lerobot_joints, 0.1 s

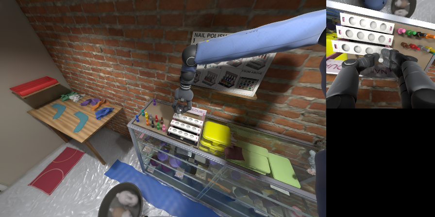R joints 117 33 -116 116 -68 15 100, 695 -122 1278, 2 4 -100, 32 95 5, 4, tips 0 -14 176, 15 10 177, -15 14 178. Torso joints 944. Base. Head 0 40. Camera 143 -6 1769, 76 0 -65, 0 -100 0
{"j1.pos": 117.4, "j2.pos": 32.9, "j3.pos": -116.1, "j4.pos": 115.5, "j5.pos": -68.2, "j6.pos": 14.9, "j7.pos": 99.7, "grip.pos": 3, "thumb_x.pos": 0.0, "thumb_y.pos": -14.5, "thumb_z.pos": 176.4, "index_x.pos": 15.2, "index_y.pos": 9.6, "index_z.pos": 176.8, "middle_x.pos": -15.2, "middle_y.pos": 14.2, "middle_z.pos": 178.3, "t1.pos": 943.9, "forward.pos": 0.0, "left.pos": 0.0, "turn_left.pos": 0.0, "pan.pos": 0.0, "tilt.pos": 40.2}

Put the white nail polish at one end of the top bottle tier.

{"j1.pos": 117.0, "j2.pos": 32.8, "j3.pos": -116.1, "j4.pos": 115.5, "j5.pos": -68.0, "j6.pos": 14.5, "j7.pos": 99.7, "grip.pos": 0, "thumb_x.pos": 0.0, "thumb_y.pos": -10.3, "thumb_z.pos": 174.6, "index_x.pos": 15.2, "index_y.pos": 9.1, "index_z.pos": 176.8, "middle_x.pos": -15.2, "middle_y.pos": 8.9, "middle_z.pos": 176.3, "t1.pos": 943.9, "forward.pos": -0.1, "left.pos": 0.0, "turn_left.pos": 0.0, "pan.pos": 0.1, "tilt.pos": 40.1}
